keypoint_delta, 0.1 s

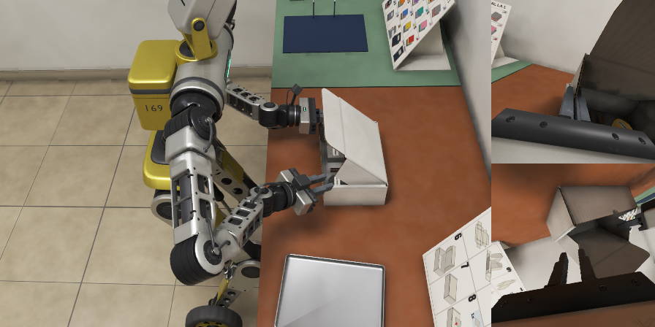R 123 1087 908, 79 33 52, -49 -16 86, 21. L 195 1104 1173, 100 7 -3, -3 -3 -100, 2. Base. Camera 1221, -6 74 67, 100 7 0

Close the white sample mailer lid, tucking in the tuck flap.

R512487483480515526476506520 L501501501500501504499501495 B500500500
